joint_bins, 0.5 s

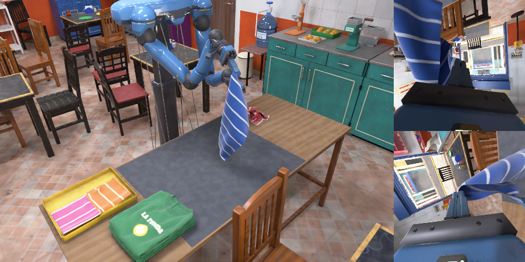R joints -22 45 111 -29 -103 -77, 676 -90 1410, 82 -18 -54, -53 11 -84, 2. L joints -19 10 112 0 -55 -19, 642 21 1180, 86 -30 -40, 43 85 29, 2. Torso joints 821. Base. Camera 1600 -1104 1981, -64 52 -56, 65 76 -3

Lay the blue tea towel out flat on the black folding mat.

153 123 135 182 132 104 0 145 142 131 144 100 70 0 128 128 128 128
